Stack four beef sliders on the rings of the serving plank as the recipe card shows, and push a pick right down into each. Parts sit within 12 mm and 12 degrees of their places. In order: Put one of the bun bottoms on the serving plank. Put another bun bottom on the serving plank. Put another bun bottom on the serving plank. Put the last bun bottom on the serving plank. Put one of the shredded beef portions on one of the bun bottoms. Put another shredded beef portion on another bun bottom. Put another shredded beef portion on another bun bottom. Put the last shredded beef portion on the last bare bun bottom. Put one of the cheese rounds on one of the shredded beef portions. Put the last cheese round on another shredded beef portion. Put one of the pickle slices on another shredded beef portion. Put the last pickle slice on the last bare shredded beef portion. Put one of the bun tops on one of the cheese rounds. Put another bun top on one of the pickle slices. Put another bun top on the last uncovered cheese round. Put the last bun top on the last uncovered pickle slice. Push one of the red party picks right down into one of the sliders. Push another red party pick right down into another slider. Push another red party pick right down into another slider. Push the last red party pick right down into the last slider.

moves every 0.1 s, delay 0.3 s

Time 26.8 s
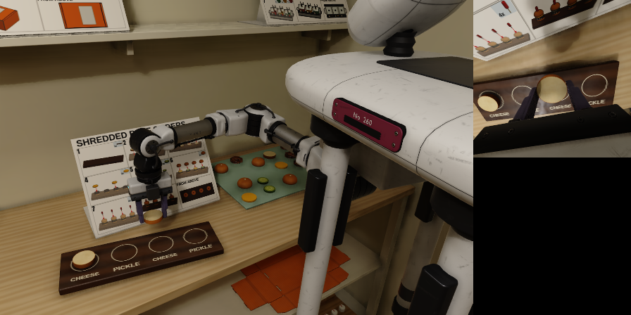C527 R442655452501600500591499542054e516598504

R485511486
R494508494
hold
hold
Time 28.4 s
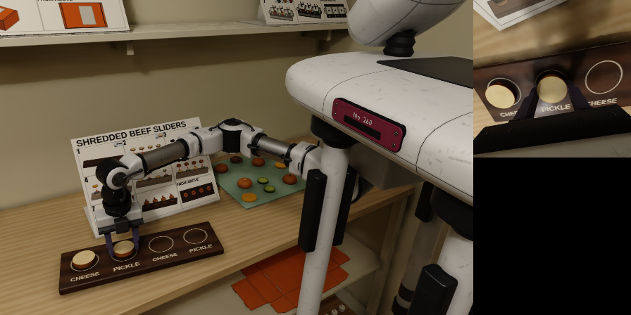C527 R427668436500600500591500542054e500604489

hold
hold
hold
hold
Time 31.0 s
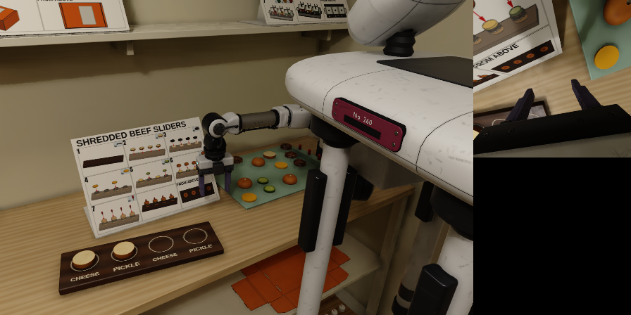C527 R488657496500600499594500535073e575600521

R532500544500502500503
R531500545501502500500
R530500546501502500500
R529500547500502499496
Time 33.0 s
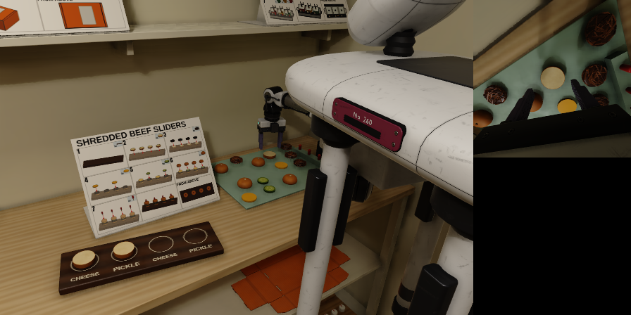C527 R542662593500600499597500523072e592605519

R499506501
R499513501
R500516501
R501515501
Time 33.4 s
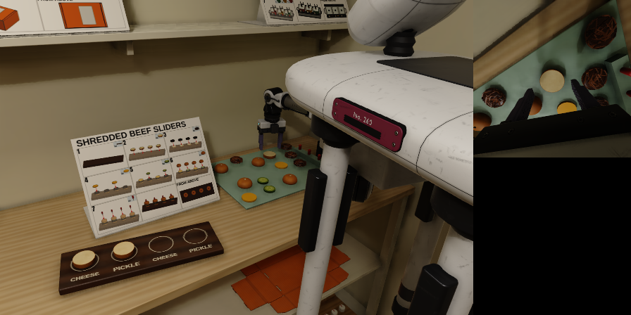C527 R542663594500600500597500523072e592605519

R500512500
R499509500
R500506500
R500504500
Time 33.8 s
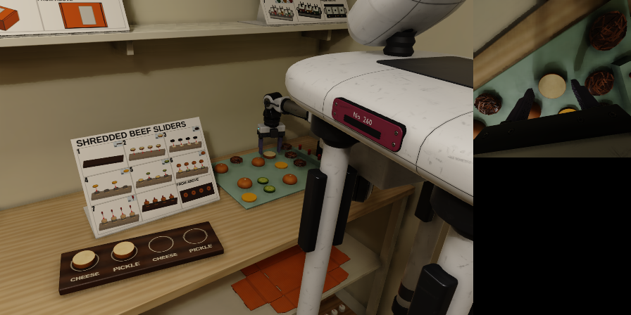C527 R542669595501600500597499523072e591608519

hold
hold
R500500500500500500479
hold
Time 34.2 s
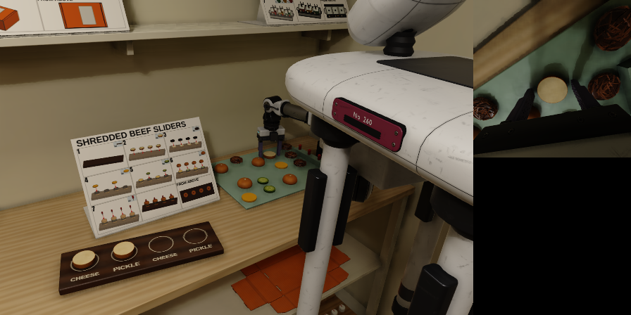C527 R542672594500600500597500523072e591609519

hold
hold
hold
hold
hold
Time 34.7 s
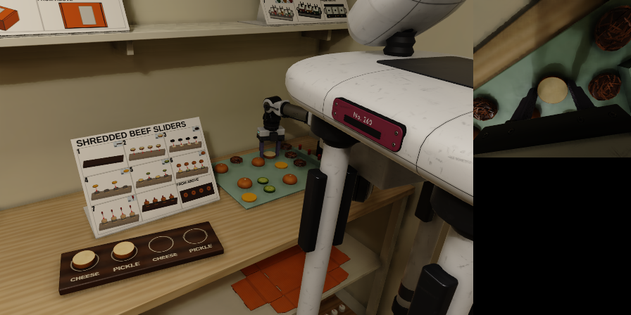C527 R542672594500600500597500523055e591610519

hold
R501493500
R501486499
R498479495
R495475490
R491476484
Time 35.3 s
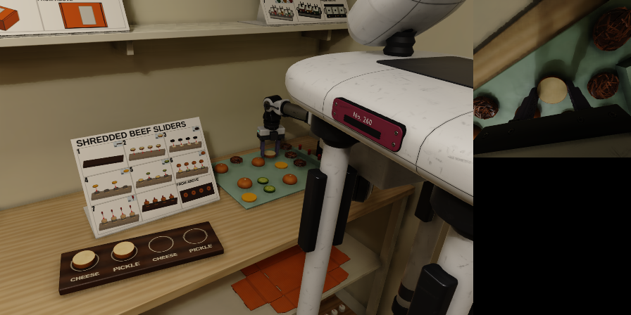C527 R542670594500600500597499523054e591609519

R487480477
R484485470
R481488465
R478492460
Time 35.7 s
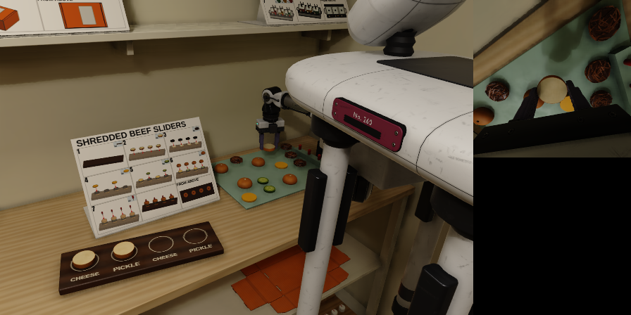C527 R540660589501600500597499523054e594604518

R475496455
R474498452
R473499452e505503498
R473500452e501504500
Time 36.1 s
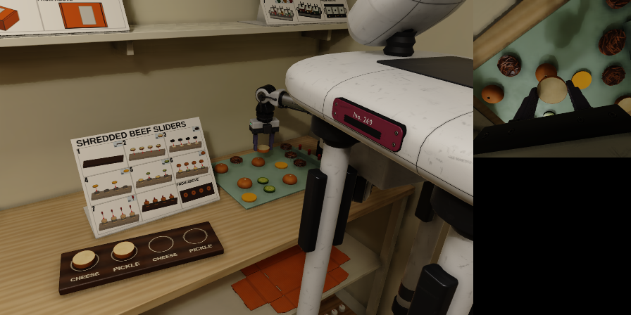C527 R531655572501600501597499523054e601601516

R472501452e498501501
R471501453
R471501453
R471500453
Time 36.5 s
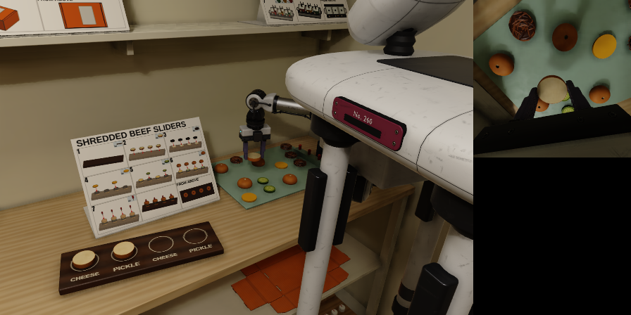C527 R520655551501600501597499523054e603601515

R471500453499500501500
R471500454
R470500454499500500500
R470500454
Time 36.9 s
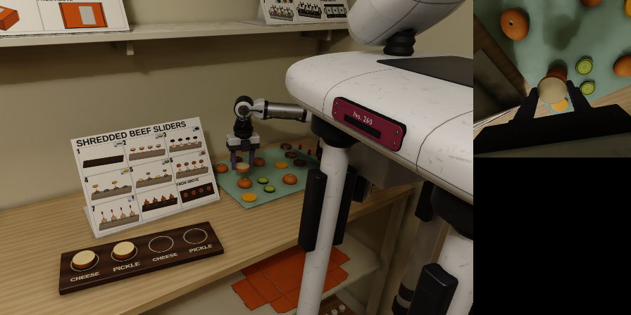C527 R508655530501600501597499523054e598600516

R470500454
R469500455
R468500455
R468500455
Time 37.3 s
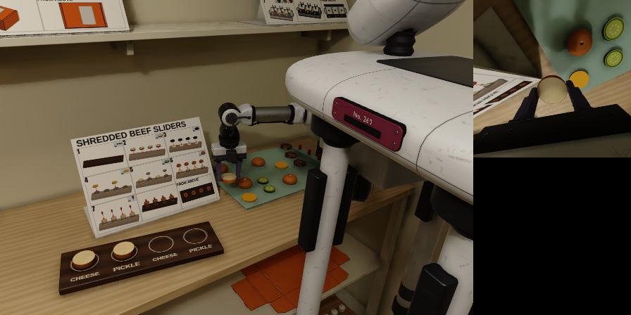C527 R496655509501600500597499523054e587599519

R468500456
R468500456
R468500456499500500500
R467500456
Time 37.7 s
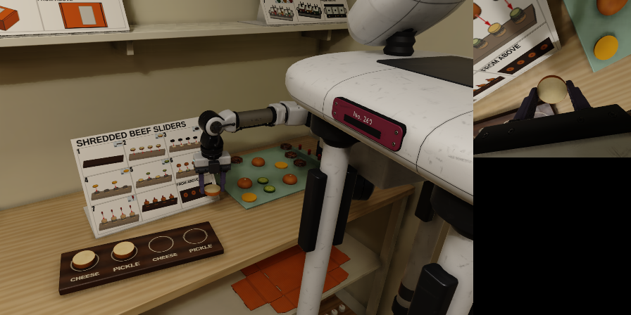C527 R483655489501600500597499523054e570597521

R467500457
R466501457e452503487
R466502457
R468504459
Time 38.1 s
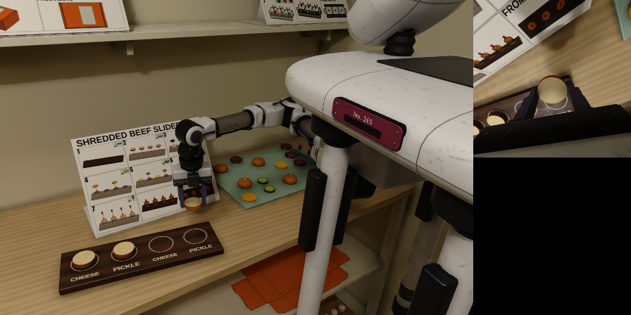C527 R469655470501600500597499523054e548596518

R471507463
R479510472
R487511483
R494507493
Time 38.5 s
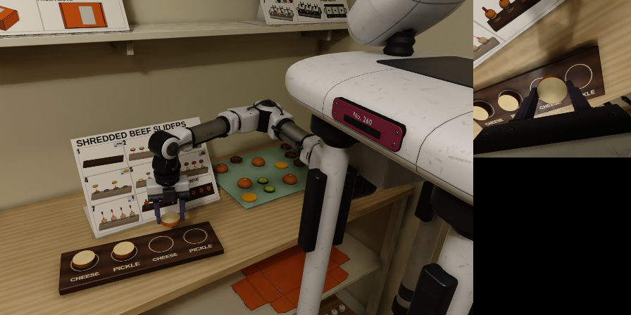C527 R455656451501600500597499523054e526596510

hold
hold
R500506500
R499512501
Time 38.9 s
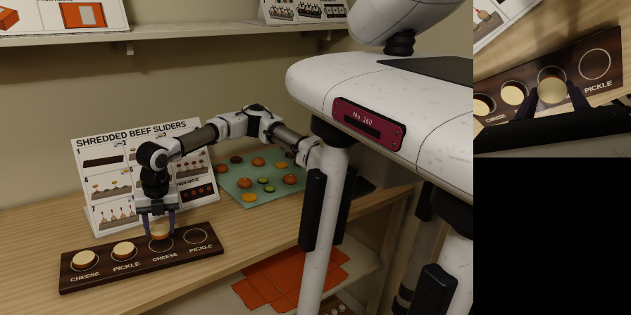C527 R450660445501600500597499523054e517598505

R499514501
R500513500
R500511500
R500509500
